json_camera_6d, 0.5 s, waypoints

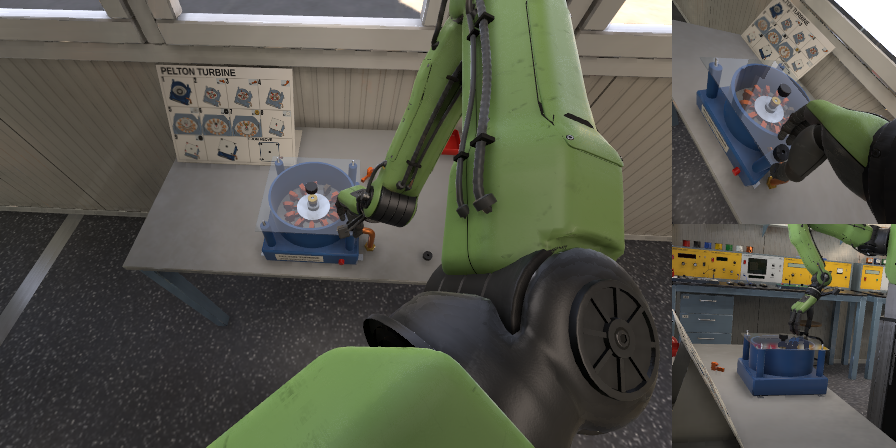R 35 0 675, 2 55 83, -40 -76 51, 39, tips 15 20 124, 24 74 125, 6 74 126, -10 40 66. Base. Head -37 57. Camera 743, 0 -54 -84
{"arm": {"position": [0.035, 0.000, 0.675], "rotation": [-0.918, 0.341, -0.204, -0.397, -0.760, 0.514], "gripper": 0.039, "thumb": [0.015, 0.020, 0.124], "index": [0.024, 0.074, 0.125], "middle": [0.006, 0.074, 0.126], "ring": [-0.010, 0.040, 0.066]}, "base": [0.000, 0.000, 0.000], "head": [-0.651, 1.001]}

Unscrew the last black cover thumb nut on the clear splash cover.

{"arm": {"position": [0.035, 0.000, 0.675], "rotation": [-0.916, 0.345, -0.203, -0.399, -0.759, 0.515], "gripper": 0.028, "thumb": [0.015, 0.025, 0.124], "index": [0.024, 0.068, 0.125], "middle": [0.006, 0.067, 0.126], "ring": [-0.010, 0.040, 0.066]}, "base": [0.000, 0.000, 0.000], "head": [-0.650, 1.000]}
